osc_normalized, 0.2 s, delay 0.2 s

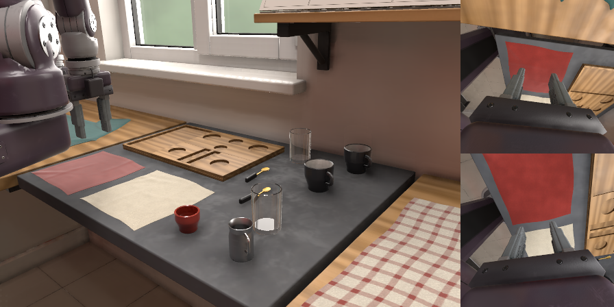R 285 -81 920, 0 0 -100, 95 -31 0, 50. L 331 65 918, -5 -16 -99, 95 -31 0, 50. Base. Camera -333 -745 1161, 83 44 -34, 45 -89 -4

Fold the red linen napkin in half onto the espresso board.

[-0.002, 0.000, 0.001, 0.000, 0.000, 0.000, -0.06, -0.002, 0.000, 0.001, 0.000, 0.000, 0.000, -0.06, 0.000, 0.000, 0.000]
